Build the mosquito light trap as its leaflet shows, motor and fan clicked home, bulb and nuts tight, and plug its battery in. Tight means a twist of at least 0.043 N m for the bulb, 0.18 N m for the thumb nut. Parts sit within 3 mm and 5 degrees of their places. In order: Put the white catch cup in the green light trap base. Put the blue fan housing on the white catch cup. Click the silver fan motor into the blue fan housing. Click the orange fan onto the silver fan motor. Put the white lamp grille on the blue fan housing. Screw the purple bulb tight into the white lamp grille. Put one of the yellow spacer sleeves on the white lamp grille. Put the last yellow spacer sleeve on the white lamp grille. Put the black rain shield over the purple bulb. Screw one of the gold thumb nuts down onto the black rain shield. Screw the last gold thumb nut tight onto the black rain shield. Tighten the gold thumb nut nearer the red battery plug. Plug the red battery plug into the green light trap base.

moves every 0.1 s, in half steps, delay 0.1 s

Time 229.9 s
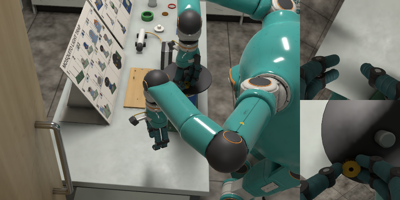C544 R530727511503600499571499571018t500482646i512516647m488517647e539677585 L504745465500600500460500592029t500524645i512477646m488477646e542681401

R500506500
R500504500500504500500i500492497
R500502500500520500500
R499500501500540500500
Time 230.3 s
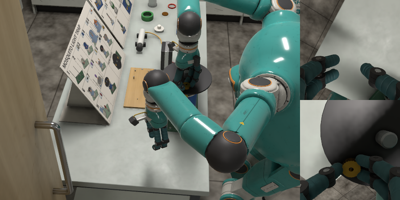C544 R530728511503600499573499569017t500482645i512516647m488516646e539678585 L504745465500600500460500592029t500524645i512477646m488477646e542681401

R499502501500572500500e507482505
R500502503500598500500
R500500503500608500500e511472506
R501502501500610500500t500510496m500492497
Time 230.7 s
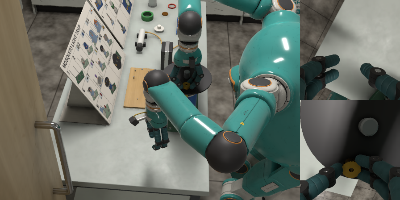C544 R529728511501600497598499518017t500482645i512515646m488517646e540675586 L504745465500600500460500592029t500524645i512477646m488477646e542682401

R501502501500612500500t500512496i500491497m500491497e514466501
R501502501500612500500t500513495i500490497m500490497
R503502500500612500500e517464498
R503502500500612500500
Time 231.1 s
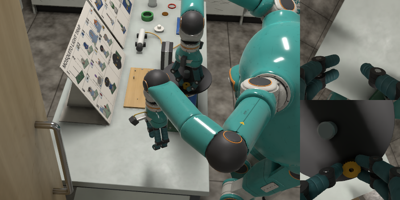C544 R530729512499600497580499440016t500483645i512515646m488517646e543668587 L504745465500600500460500592029t500524645i512477646m488477646e542681401

R503500500500610500500e519464491
R501500499500610500500
R501500499500610500500e521464484
R501500499500612500500
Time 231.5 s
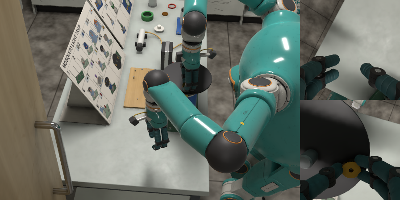C544 R530729512497600499511499401016t500482645i512515646m488517646e547660585 L504745465500600500460500592029t500524645i512477646m488477646e542682401

R501498499500612500500e525462480
R500498497500610500500e518474484
R500498497499610501500e509488486
R499498499499612501500e500500494
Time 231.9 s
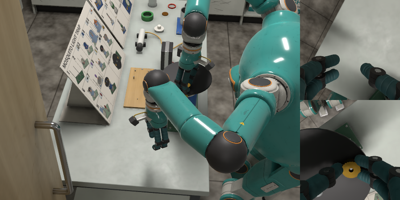C544 R531728511497600501435499424016t500482645i512515647m488517646e551653581 L504745465500600500460500592029t500524645i512477646m488477646e542682401

R499500499500612500500e496506496
R499500499500610500500e499500493
R500500500500610500500e497502497
R500500500500612500500e500500497
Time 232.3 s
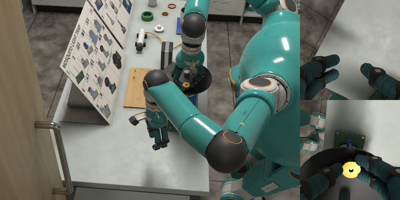C544 R530728511499600503400499497016t500482645i512515647m488517646e551654580 L504745465500600500460500592029t500524645i512477646m488477646e542682401

R499500501500610500500e499502499
R499500501500612500500e497504500
R499500501500612500500
R499502501500612500500
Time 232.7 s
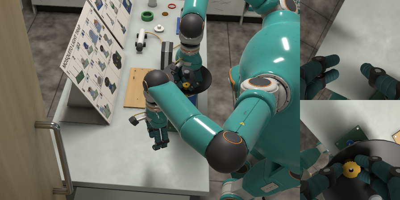C544 R530729511501600503430499571016t500482645i512515647m488517646e551654579 L504745465500600500460500592029t500524645i512477646m488477646e542681401

R500502500500610500500
R500502500500602500500
R500502500500566500500
hold
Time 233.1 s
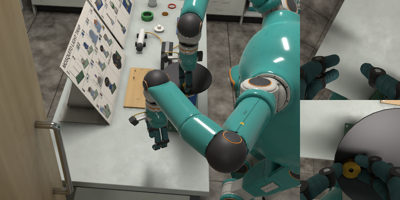C544 R530729511503600501492499600016t500483645i512515647m488517646e554650577 L504745465500600500460500592029t500524645i512477646m488477646e542682401

hold
hold
Rt500507498i500496499m500495499
R503500500500498500500t500501500i500499500m500499500
R503500500499492501500t500498500i500501500m500501500
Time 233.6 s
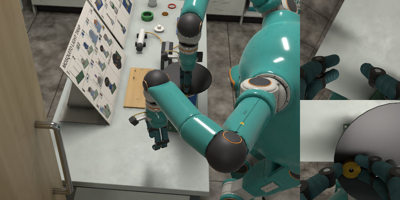C544 R530729511502600501503499600017t500482645i512515647m488517647e555649577 L504745465500600500460500592029t500524645i512477646m488477646e542682401

R506498500497480505500t500497500i500503500m500503500
R504500502498444504500t500497500i500504500m500504500
R501500501499408501500t500494500i500508500m500507500e481524517
R500500500500390500500i500508499m500505500
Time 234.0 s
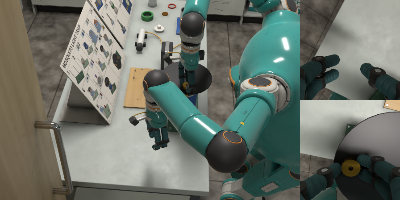C544 R530729511500600500473500596024t500479646i512519647m488520647e554650579 L504745465500600500460500592029t500524645i512477646m488477646e542682401

R501500501500388500500i500505500
R500500503500388500500i500502500e476534516
R497500503500388500500
R499500501500386500500
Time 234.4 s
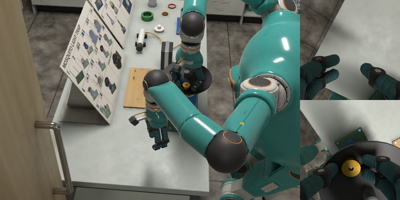C544 R530728511500600500411500545033t500474646i512525647m488524647e549657582 L504745465500600500460500592029t500524645i512477646m488477646e542682401

R500502500500388500500e483530508
R500500500500386500500
R500500500500388500500
R500500503500388500500e484532503
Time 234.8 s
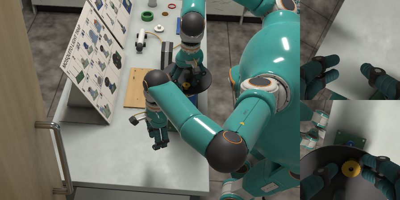C544 R530728511500600500407500463033t500474646i512525647m488524647e545664585 L504745465500600500460500592029t500524645i512477646m488477646e542682401

R500500503500388500500
R499500501500386500500
R497502500500388500500e489526499
R499502499500388500500
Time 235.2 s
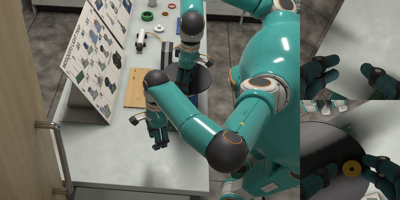C544 R530729512500600500465500406033t500474646i512525647m488524647e541672586 L504745465500600500460500592029t500524645i512477646m488477646e542682401

R499500499500386500500
R497500500500388500500e490526495
R499500499501388501500
R500500500501388501500
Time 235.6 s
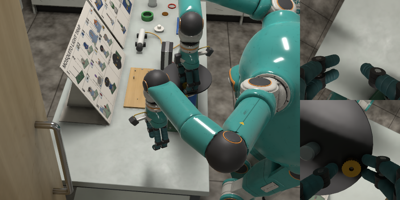C544 R530729512500600500546500411033t500474646i512525647m488524647e539677586 L504745465500600500460500592029t500524645i512477646m488477646e542682401

R501500499500386500500e493522495
R499500499500388500500
R500500497500386500500
R500502497500386500500e495520494
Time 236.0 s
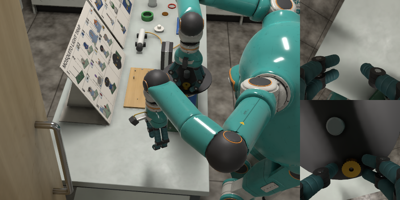C544 R530729511500600500597500475033t500474646i512525647m488524647e538682585 L504745465500600500460500592029t500524645i512477646m488477646e542681401

R499502499500388500500
R499500499500388500500e501492499
R501500499500388500500e503488500
R501498499501388501500
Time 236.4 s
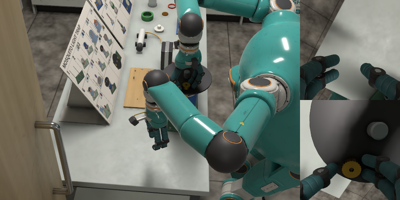C544 R529729511500600500583500556033t500474646i512525647m488524647e537685584 L504745465500600500460500592029t500524645i512477646m488477646e542682401

R501500499500394500500e497512497
R500502500500434500500
R500500500500476500500
hold
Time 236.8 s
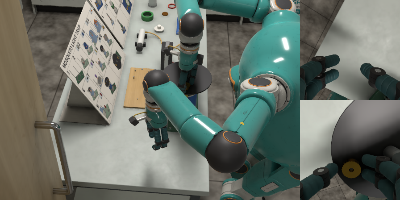C544 R530729511500600500537500593033t500474646i512525647m488524647e537686584 L504745465500600500460500592029t500524645i512477646m488477646e542682401

hold
R500498500t500505500i500495500m500495500
R500498500500502500500t500513500i500487500m500487500
R501498499
R501500499500502500500t500503499i500497499m500497499
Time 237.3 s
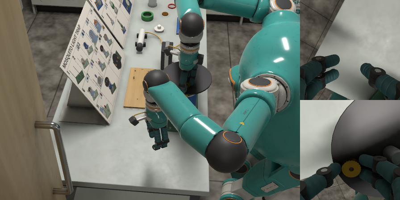C544 R530728511500600500537500593020t500481646i512518647m488518647e537686583 L504745465500600500460500592029t500524645i512477646m488477646e542682401

R501500499500508500500t500506497i500496498m500495498
R500500500500520500500t500511495i500492496m500492496
R500500500500554500500t500513494i500490496m500490496
R499498501499588501500t500508497i500494498m500494498
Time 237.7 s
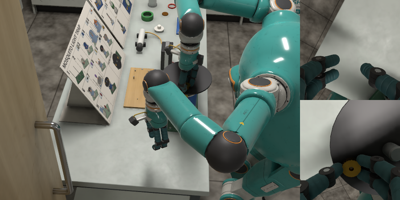C544 R530729511500600500548500588017t500483645i512517647m488516647e537685583 L504745465500600500460500592029t500524645i512477646m488477646e542682401

R500498503499606501500i500494498m500495498e505478506
R500498503500610500500
R500498503500612500500t500509497m500494498
R500498503500610500500t500510496i500493498e507476505
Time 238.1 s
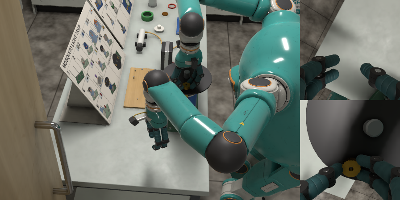C544 R530729511500600500596500529017t500482645i512517646m488516646e538682584 L504745465500600500460500592029t500524645i512477646m488477646e542682401

R501498501500610500500t500512495i500492497m500492497
R501498501500610500500
R500498503499610499500i500492497e508476503
R501498501499610499500
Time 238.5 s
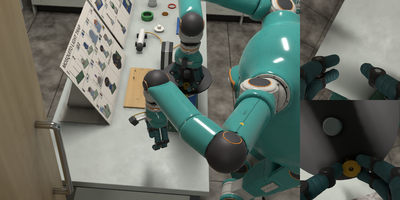C544 R530729511500600500587500450017t500482645i512517646m488516646e539677585 L504745465500600500460500592029t500524645i512477646m488477646e542682401

R501498501500610500500e511470501
R501496501500610500500
R503496500500610500500
R503498500500610500500e514468498
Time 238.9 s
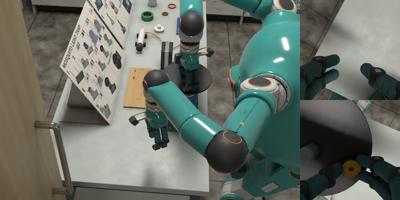C544 R530729512500600500523500403017t500483645i512517646m488516646e541672585 L504745465500600500460500592029t500524645i512477646m488477646e542682401

R501498499500610500500
R501498499500612500500
R501498499499610501500e517466495
R501498499499610501500
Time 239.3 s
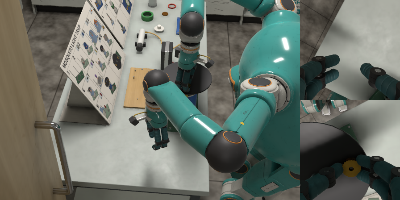C544 R530729512500600500445500417017t500483645i512517646m488516646e544666585 L504745465500600500460500592029t500524645i512477646m488477646e542682401

R501498499500610500500
R501498499500612500500e520466490
R501498499500610500500
R501498499500610500500e525464486
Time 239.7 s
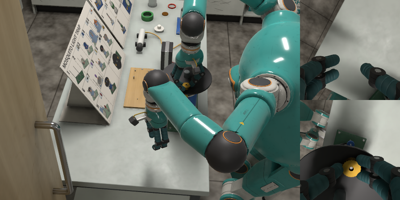C544 R531729511500600500401500484017t500483645i512517646m488516646e548658583 L504745465500600500460500592029t500524645i512477646m488477646e542682401

R501498499500610500500e518476490
R500498497500610500500e507490496
R499498499499610501500e500498500
R499498499499610501500
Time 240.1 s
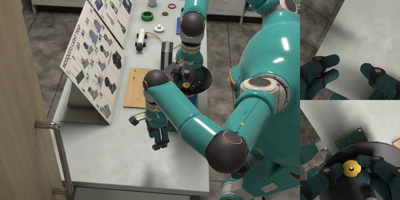C544 R530729511500600500420500561016t500483645i512517646m488516646e551654581 L504745465500600500460500592029t500524645i512477646m488477646e542682401

R499498499500610500500
R500498500500602500500e525470483
R500498500500566500500
R500498500500524500500
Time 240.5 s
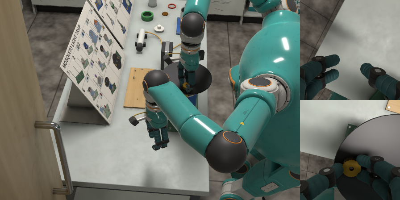C544 R530729511500600500484500599016t500483645i512517646m488516646e554650579 L504745465500600500460500592029t500524645i512477646m488477646e542682401

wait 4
R501496501
hold
hold
R500496500t500508497i500493498m500494498
R500496500500498500500t500503499i500498499m500498499
R500496500500492500500t500499500i500501500m500501500
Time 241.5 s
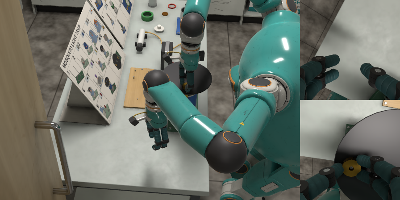C544 R530729511500600500488500599017t500483645i512517646m488516646e555649578 L504745465500600500460500592029t500524645i512477646m488477646e542682401

R500496500500480500500t500498500i500502500m500502500
R501498501500442500500t500497500i500503500m500503500
R501500501500402500500t500496500i500504500m500504500e478528517
R501502501500384500500t500495500i500505500m500506500
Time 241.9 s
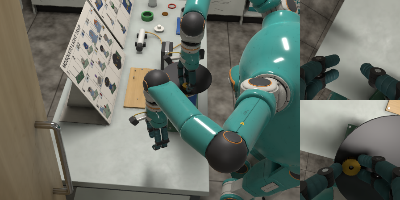C544 R530728511500600500467500595021t500480645i512519647m488518646e553651579 L504745465500600500460500592029t500524645i512477646m488477646e542682401

R500502500500382500500t500496500e475534514
R499502501500382500500t500497500
R500500503500382500500
R500502503500382500500e480536510
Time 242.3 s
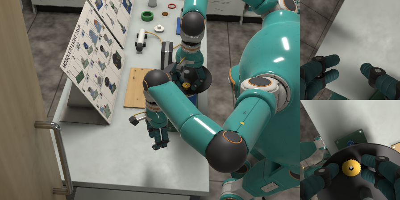C544 R530728511500600500407500536031t500475645i512524647m488524646e548658583 L504745465500600500460500592029t500524645i512477646m488477646e542681401

R500500500500380500500
R500500500500380500500
R499500501501382501500e484532503
R499502501501382501500
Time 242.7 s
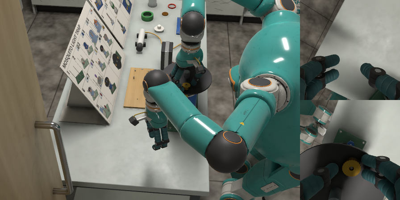C544 R531728511500600499413500450032t500475645i512524647m488524647e544666585 L504745465500600500460500592029t500524645i512477646m488477646e542682401

R500500500501380499500e487528498
R500500500501380499500
R499500499500380500500e490526501
R499502499500380500500
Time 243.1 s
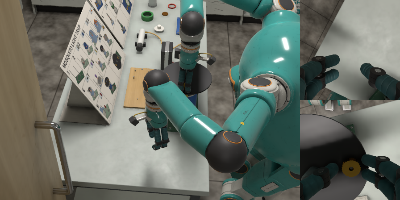C544 R530728512500600500483500401032t500475645i512524647m488524647e541673585 L504745465500600500460500592029t500524645i512477646m488477646e542682401

R497500500500380500500
R499498499500382500500e493522498
R500500500500382500500
R500500500501382501500
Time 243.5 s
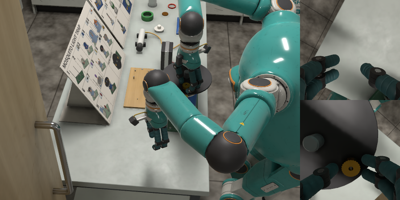C544 R530728511500600500566500425032t500475645i512524647m488524647e539679585 L504745465500600500460500592029t500524645i512477646m488477646e542682401

R500500497500380500500e495520497
R500500497500380500500
R500500497500380500500
R501502499500380500500e500498497
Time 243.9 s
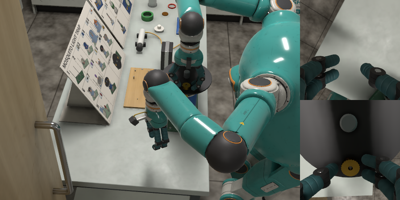C544 R530728511500600500600500503032t500475645i512524647m488524647e537683584 L504745465500600500460500592029t500524645i512477646m488477646e542682401

R501500499500380500500e503488500
R501498499501380501500
R501500499500388500500
R500500500500430500500
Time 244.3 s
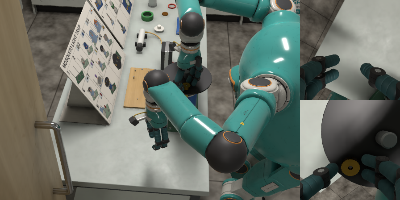C544 R530728511500600500561500579032t500475645i512524647m488524647e537684584 L504745465500600500460500592029t500524645i512477646m488477646e542682401

R500502500500474500500
hold
R500500500
Rt500504500i500495500m500496500
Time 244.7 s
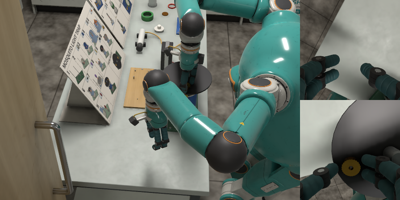C544 R530728511500600500533500594032t500475645i512524647m488524647e537686583 L504745465500600500460500592029t500524645i512477646m488477646e542682401

Rt500512500i500487500m500488500
R497500500500502500500
Rt500501500i500498500m500499500
R500500500500502500500t500504498i500496498m500497499
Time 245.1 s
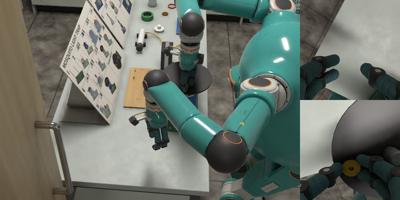C544 R530728511500600500534500594018t500482646i512517648m488517647e537686583 L504745465500600500460500592029t500524645i512477646m488477646e542682401

R500502500500508500500t500509496i500492496m500493497
R500502500500520500500t500513494i500490495m500490496e501494501
R500500500500554500500t500512495i500491496
R499500501500590500500t500513495i500490497m500491497e505480506
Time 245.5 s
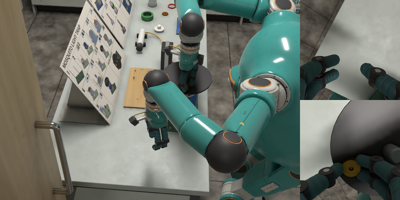C544 R530729511500600500545500589017t500483645i512516646m488516646e537686583 L504745465500600500460500592029t500524645i512477646m488477646e542682401

R499500501499606501500
R499498501499610501500
R500498503500610500500e505478503
R501500501500610500500
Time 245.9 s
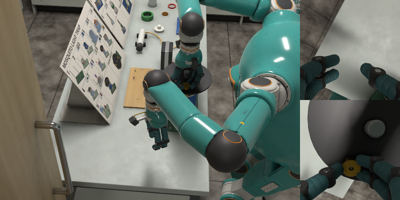C544 R530729511500600500595500532016t500483645i512516647m488516646e538682584 L504745465500600500460500592029t500524645i512477646m488477646e542681401

R501500501500612500500
R501500501499610499500e508474500
R501500501499610499500
R503500503500610500500
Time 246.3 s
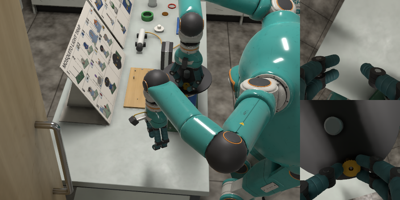C544 R530729511500600500588500453016t500483645i512516647m488516646e539677585 L504745465500600500460500592029t500524645i512477646m488477646e542682401

R504500502500610500500e511472503
R503500500500610500500
R503500500500610500500
R503498500500610500500e513472502
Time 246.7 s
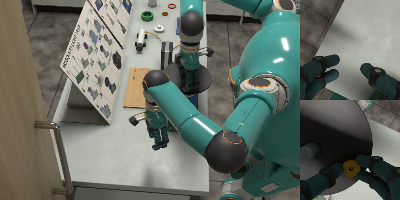C544 R530729512500600500526500403016t500483645i512516647m488516646e541671585 L504745465500600500460500592029t500524645i512477646m488477646e542682401

R503498500500610500500
R503500500500610500500e516468499
R503500500499610499500
R501498499500610500500e519466494
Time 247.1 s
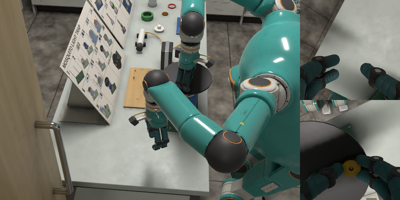C544 R530729512500600500447500415016t500483645i512516647m488516646e544666585 L504745465500600500460500592029t500524645i512477646m488477646e542682401

R501500499500610500500
R503500497500610500500e522464491
R501500499500612500500
R501500499500610500500
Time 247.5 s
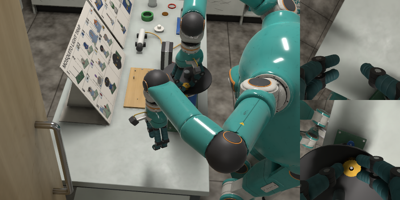C544 R531729511500600500404500471016t500483645i512516647m488516646e548658583 L504745465500600500460500592029t500524645i512477646m488477646e542682401

R500500497500610500500
R499498499500610500500e512484492
R499498499500610500500e503496500
R499498499500610500500
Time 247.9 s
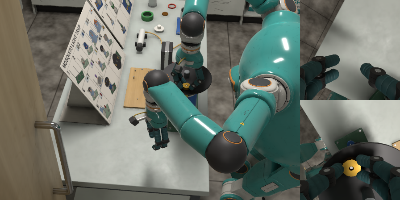C544 R531729511500600500413500550016t500483645i512516647m488516646e551653581 L504745465500600500460500592029t500524645i512477646m488477646e542682401

R499500499500610500500
R497500500500602500500
R499498501500566500500
hold
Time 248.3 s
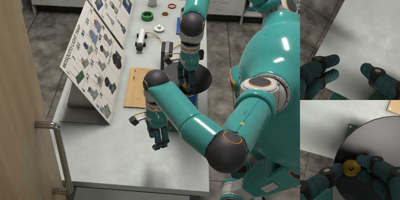C544 R530729511500600500481500598016t500483645i512516647m488516646e554650579 L504745465500600500460500592029t500524645i512477646m488477646e542682401

R499500501500504500500
hold
hold
R499500501500498500500t500509497i500492497m500494498
R499498501500496500500t500503499i500497499m500498499
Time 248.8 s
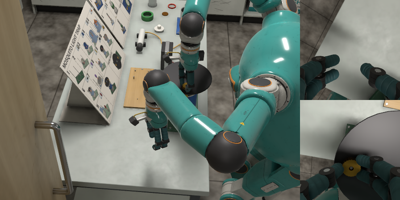C544 R530729511500600500485500599016t500483645i512516647m488516646e555649578 L504745465500600500460500592029t500524645i512477646m488477646e542682401

R500498500500492500500t500499500i500501500m500501500
R500500500500480500500t500498500i500502500m500502500
R500500500500442500500t500497500i500504500m500503500
R501502499500404500500t500496500i500504500m500504500e479526516
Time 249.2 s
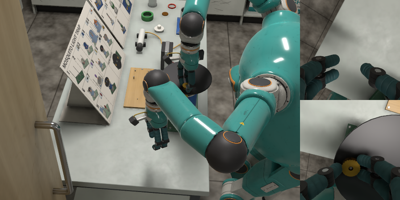C544 R530729511500600500473500596021t500480646i512518647m488518646e554650579 L504745465500600500460500592029t500524645i512477646m488477646e542682401

R501502501500386500500t500495500i500506500m500506500
R501502501500382500500
R501502501500382500500e478536517
R501500501500382500500m500502500
